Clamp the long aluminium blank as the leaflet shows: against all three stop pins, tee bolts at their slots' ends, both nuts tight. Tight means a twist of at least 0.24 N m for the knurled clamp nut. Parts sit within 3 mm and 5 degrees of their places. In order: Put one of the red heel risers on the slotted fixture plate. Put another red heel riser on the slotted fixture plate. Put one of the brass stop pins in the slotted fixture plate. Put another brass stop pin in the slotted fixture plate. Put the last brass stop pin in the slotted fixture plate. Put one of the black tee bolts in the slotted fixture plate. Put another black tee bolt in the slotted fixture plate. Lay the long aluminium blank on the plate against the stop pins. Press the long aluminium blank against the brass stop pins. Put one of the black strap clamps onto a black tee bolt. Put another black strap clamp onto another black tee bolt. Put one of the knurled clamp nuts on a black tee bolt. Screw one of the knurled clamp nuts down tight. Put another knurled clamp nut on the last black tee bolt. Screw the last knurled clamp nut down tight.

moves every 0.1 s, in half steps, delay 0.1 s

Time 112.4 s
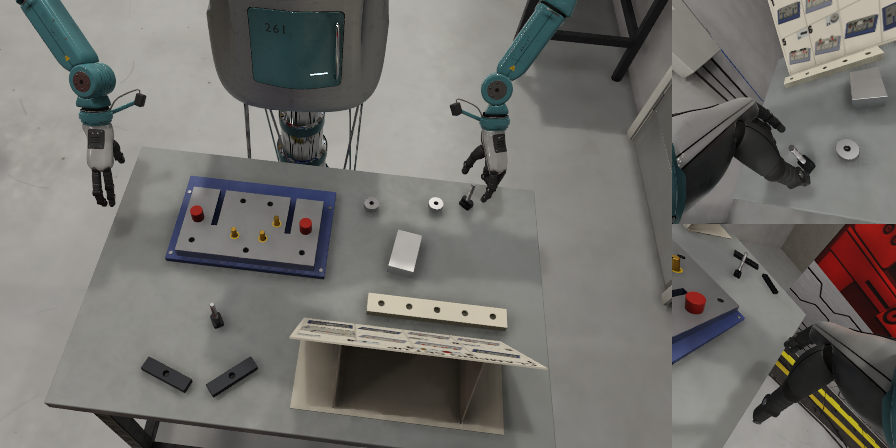C557 R388763450500600500497500400096t515488623i521606624m504606625e352674523 L592773459476596490462500593043t515494624i515417625m506456574e624670521

L500530500t500489500i500512500
L501528498t500489500i500512500
L500524500t500490500i500505500
L499520502t500491500i500505500
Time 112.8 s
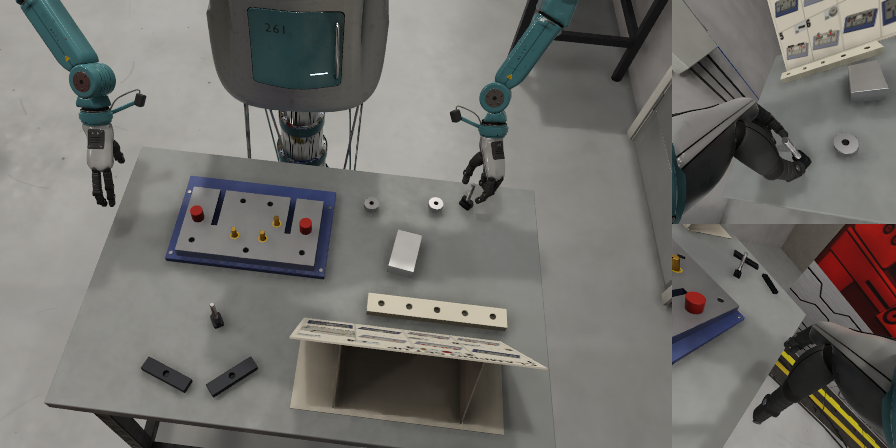C557 R388763450500600500497500400096t515488623i521606624m504606625e352674523 L592778458476596490462500593026t515483625i515428625m506456574e624675519

L500516500t500491500i500505500
L500512500t500496500
Lt500496500
L500502500t500497499i500504499m500500499
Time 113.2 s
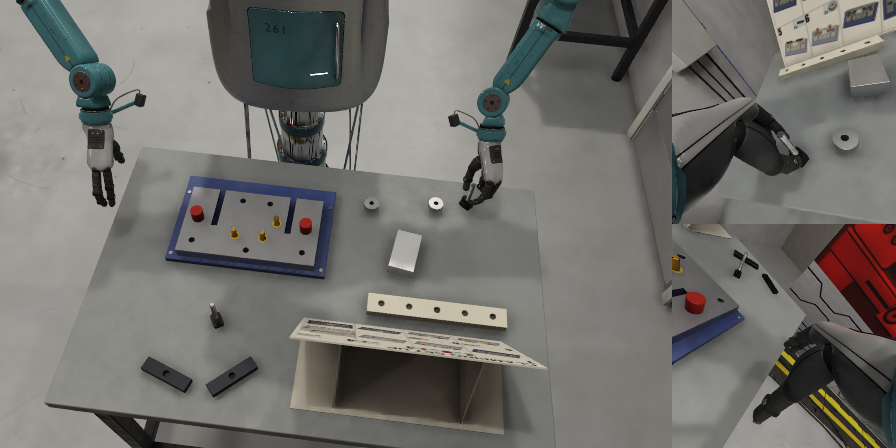C557 R388763450500600500497500400096t515488623i521606624m504606625e352674523 L592780459476597490462500593016t515476625i516433625m506456574e623677518

Lt500498500i500501500m500500501
Lt500497499i500502499m500500499
Lt499499500i499500500m500500501
Lt500499500i500501500m500499500
L498500499t500496499i500504499m500500498
Lt500499500i500500501m500500501
Lt500498500i500501500m500500501
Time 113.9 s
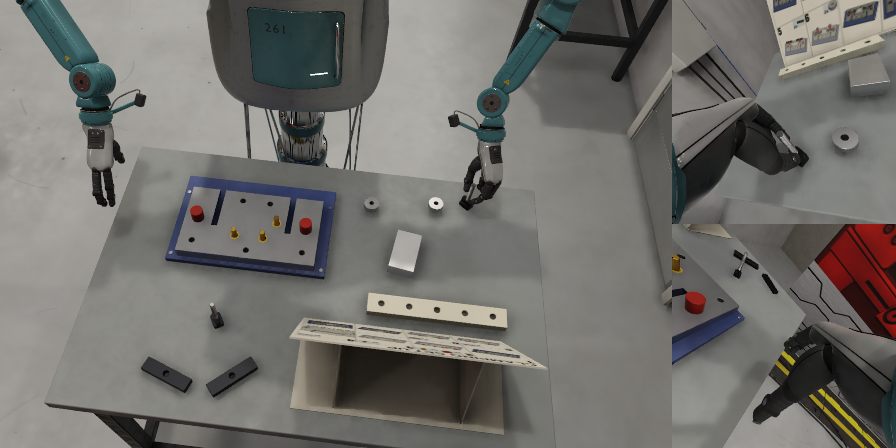C557 R388763450500600500497500400096t515488623i521606624m504606625e352674523 L591781458476597490462500593009t515471624i516437624m506456573e623677518

Lt500495499i500504499m500500498
Lt500498500i500503500m499500500
Lt500498501i500502501m500500501
Lt500499501i500502501
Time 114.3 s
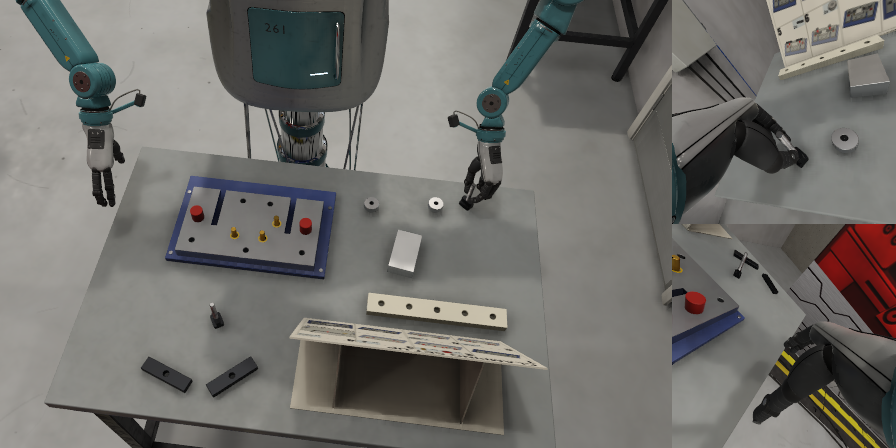C557 R388763450500600500497500400096t515488623i521606624m504606625e352674523 L591781458476597490462500593005t515468624i516438626m506457574e623677518

Lt500497500i501505500
Lt500495500i501506500
Li500505500
Lt500501500i500505500
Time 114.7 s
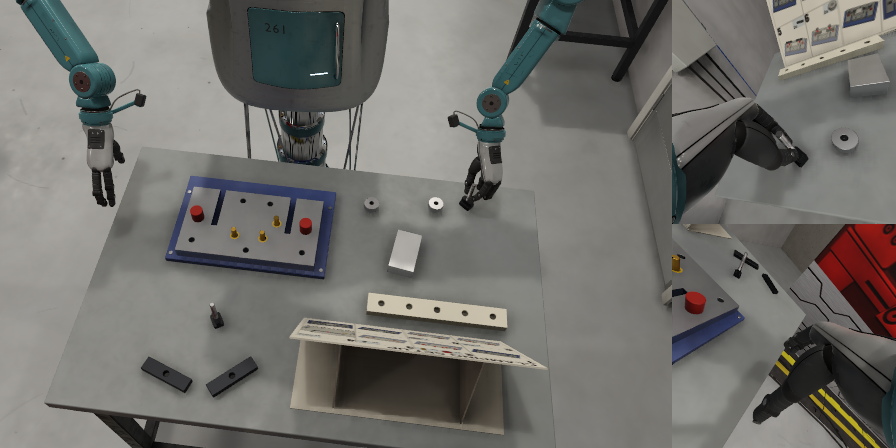C557 R388763450500600500497500400096t515488623i521606624m504606625e352674523 L591781458476597490462500593000t515465625i516443626m506456574e623677518

Lt500497499i500504499m500500499
Lt500493498i501507497m500500497
Lt500491497i501507497
Lt500490497i501508497m500500497
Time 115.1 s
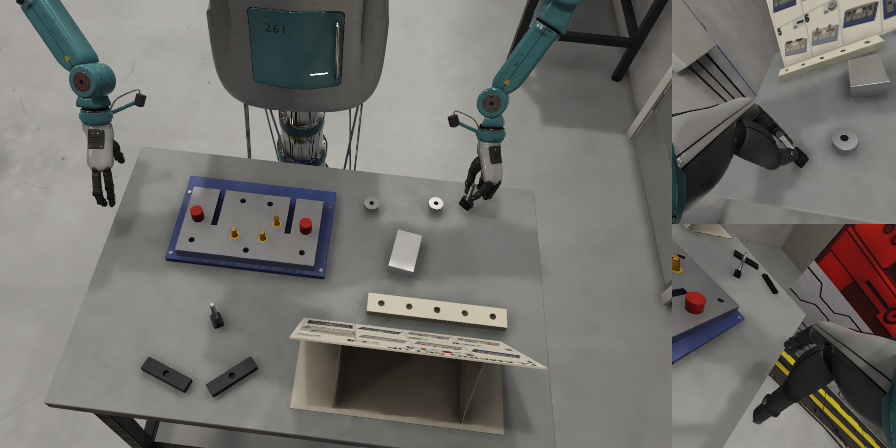C557 R388763450500600500497500400096t515488623i521606624m504606625e352674523 L591781458476597490462500593000t515465624i516445626m506456572e623677518

Lm500500497
Lm500500497
Lt501492498m500500497
hold
Lm500500497
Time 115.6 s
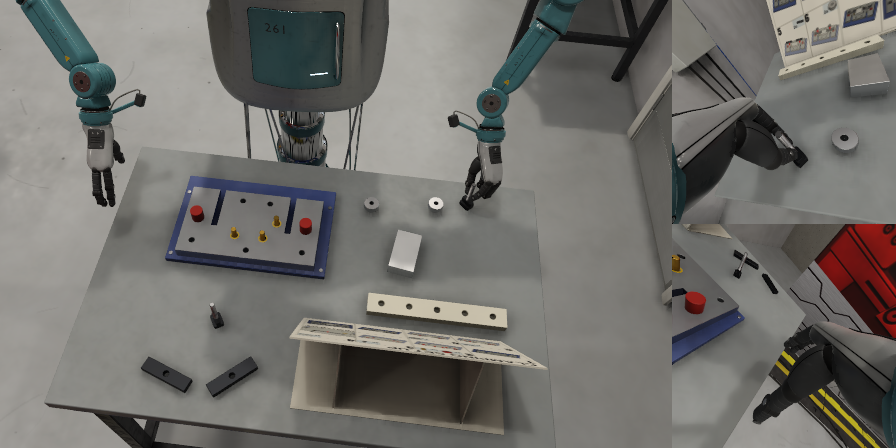C557 R388763450500600500497500400096t515488623i521606624m504606625e352674523 L591781458476597490462500593000t515464624i516445626m506456568e623677518

L500498500
L500496500m500500497
L501492498
L501490498m500499498
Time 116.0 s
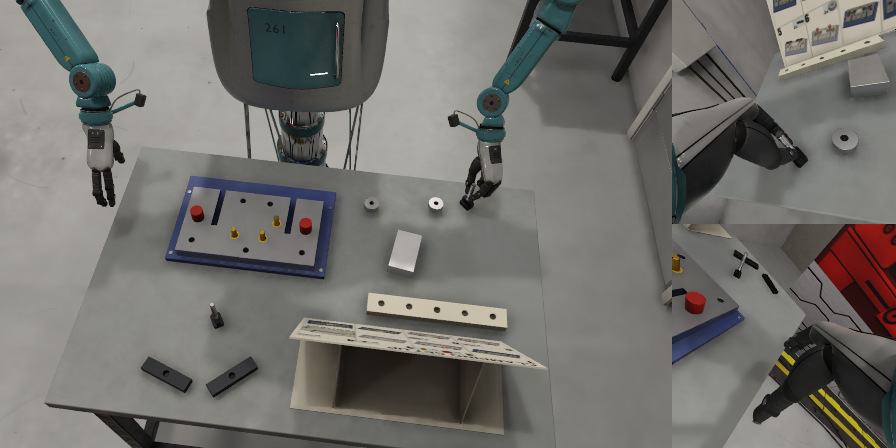C557 R388763450500600500497500400096t515488623i521606624m504606625e352674523 L592780458476597490462500592000t515464624i516445626m506456565e623676518

L500490500
L499490502
L500492500
L501494498
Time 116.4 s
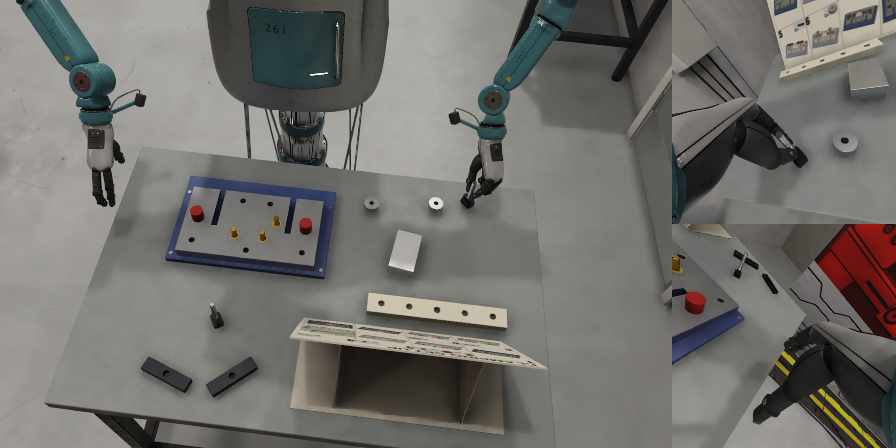C557 R388763450500600500497500400096t515488623i521606624m504606625e352674523 L591778458476597490462500593000t515464624i516445626m506455564e624675519

L500496500
hold
L500498500t502491497m500500499
hold
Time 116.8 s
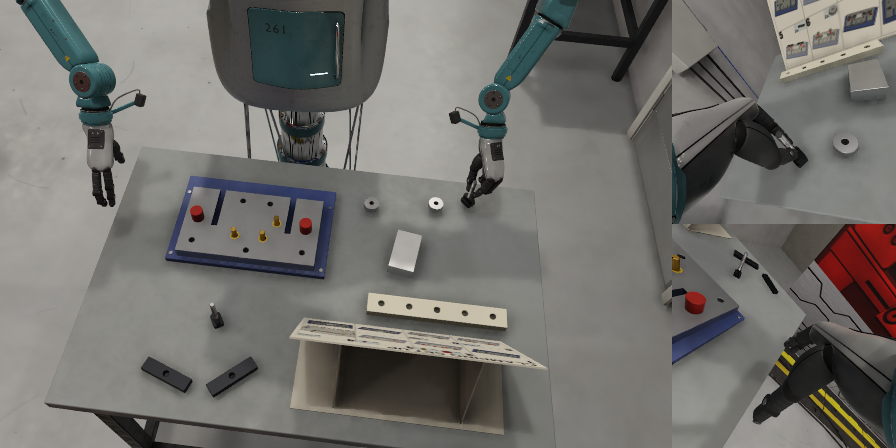C557 R388763450500600500497500400096t515488623i521606624m504606625e352674523 L592777458476597490462500593000t515464624i516445626m506455563e624674519

L500498500
L500490500
L500478500
L493466500
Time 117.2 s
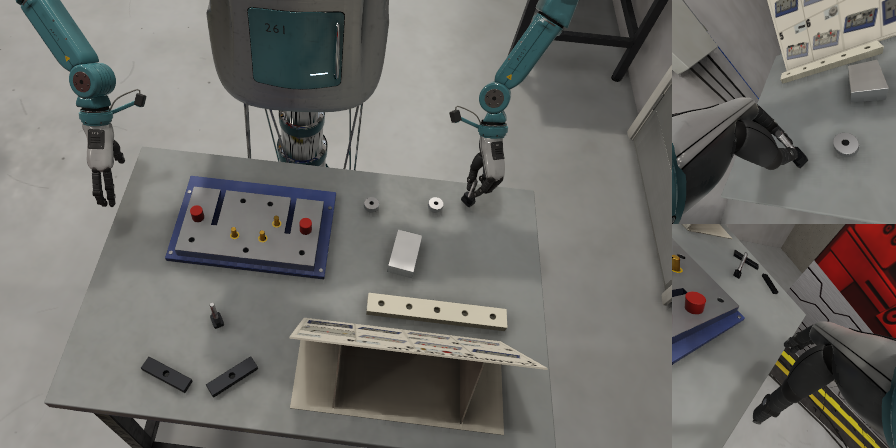C557 R388763450500600500497500400096t515488623i521606624m504606625e352674523 L591775458476597490462500592000t515464624i516444626m506455563e624673520

L481462499
L458468500500502500500
L440476501500506500500
L429484503500514500500
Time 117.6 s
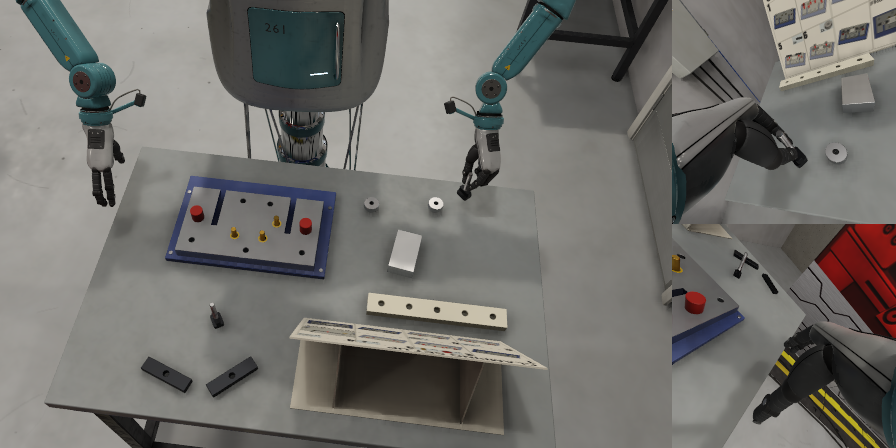C557 R388763450500600500497500400096t515488623i521606624m504606625e352674523 L584769458476597491464500593000t515464624i516444626m506455563e624670520

L427490502500522500500
L426496501500522500500
L426498501500518500500
L426500501502516501500
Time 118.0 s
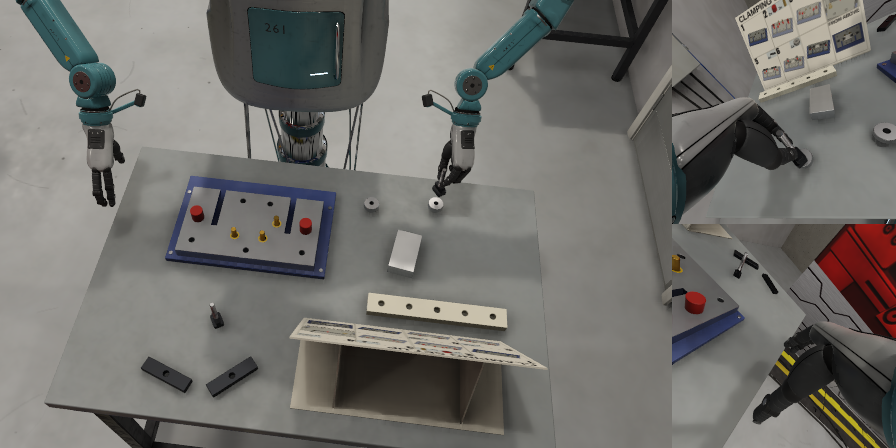C557 R388763450500600500497500400096t515488623i521606624m504606625e352674523 L568767459475597494477500597000t515464624i516444626m506455563e623677517

L425500498502516501500
L425500498500516500500
L424500500499514502500
L423500501499514502500e483552466
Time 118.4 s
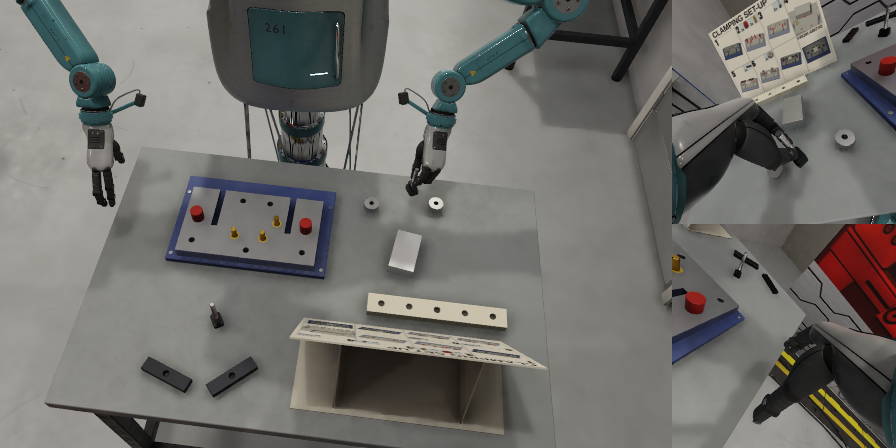C557 R388763450500600500497500400096t515488623i521606624m504606625e352674523 L552768459474597497488500599000t515464624i516444626m506455563e621688512

L423498501500516500500
L424496503500516500500
L425498505500516500500
L424498503500516500500
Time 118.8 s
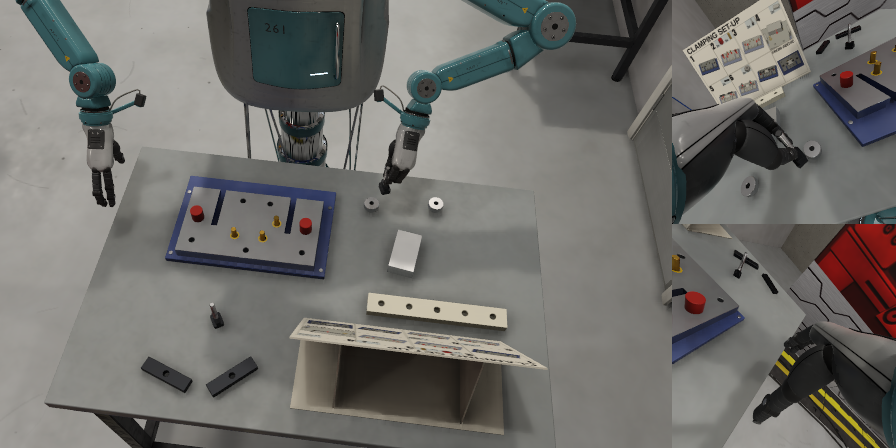C557 R388763450500600500497500400096t515488623i521606624m504606625e352675523 L536767459474597500500500600000t515464624i516444626m506455563e616699504

L424500500500514500500
L426502501500514500500
L426500501502516501500e455544456
L426500501502516501500
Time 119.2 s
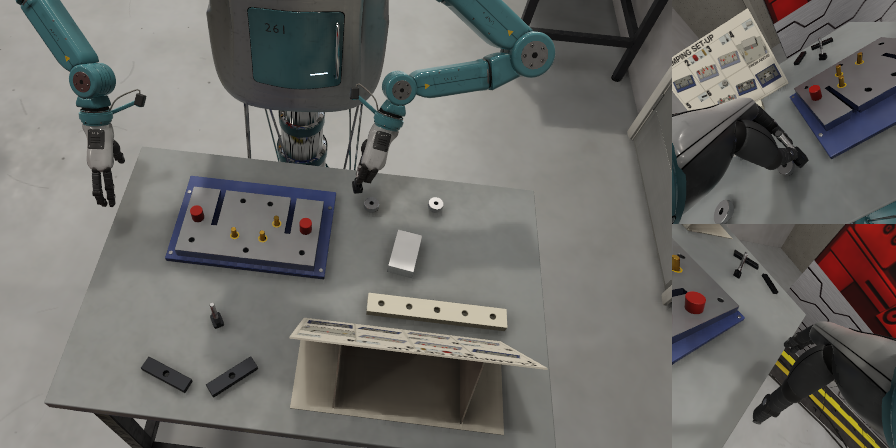C557 R388763450500600500497500400096t515488623i521606624m504606625e352674523 L520768460474597504511499599000t515464624i516444626m506455563e607711496

L427500499500516500500
L428500500500514500500
L428500500500514500500e445530460
L427498499500518500500
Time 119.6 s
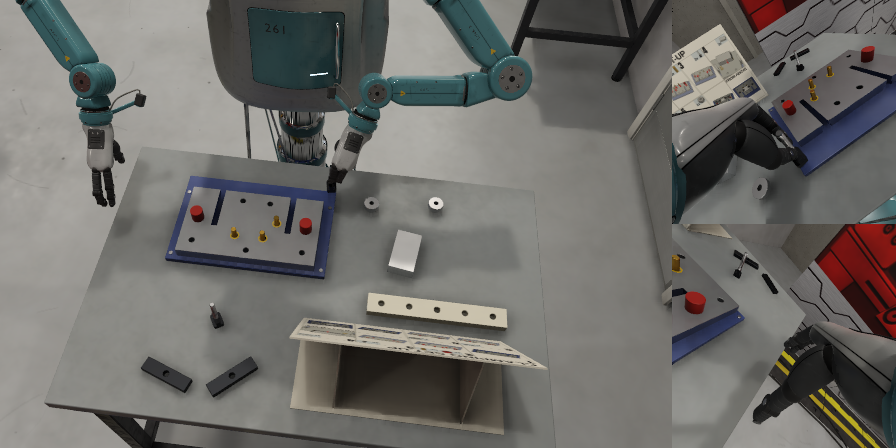C557 R388763450500600500497500400096t515488623i521606624m504606625e352674523 L502768460475597507523499597000t515464624i516444626m506455563e596719488

L425500498500520500500
L430506499499516502500
L441516500499510502500
L461526499
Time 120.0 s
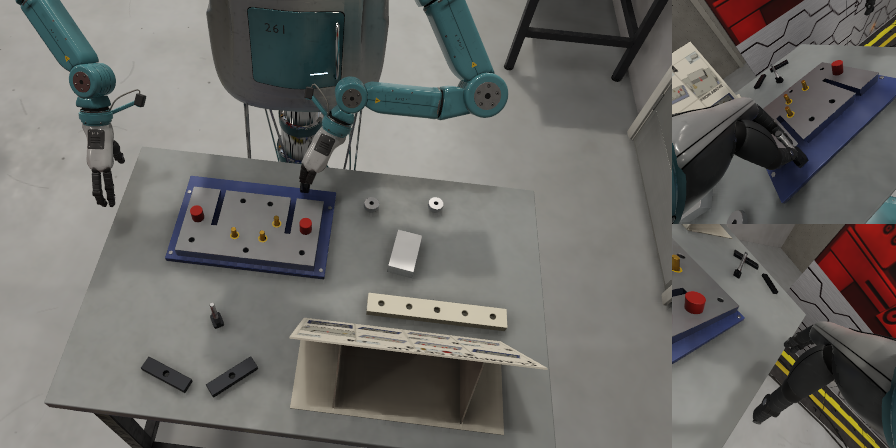C557 R388763450500600500497500400096t515488623i521606624m504606625e352675523 L490770460476597509533499594000t515464624i516444626m506455563e584724481

L480532498500502500500e481510496
L492528497
L497520498
L500512500
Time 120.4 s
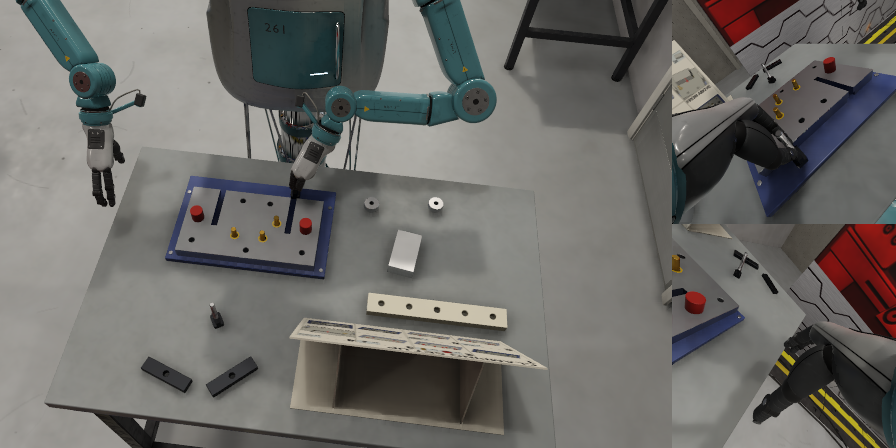C557 R388763450500600500497500400096t515488623i521606624m504606625e352674523 L487775459476597509534499594000t515464624i516444626m506455563e581726481

hold
hold
hold
hold
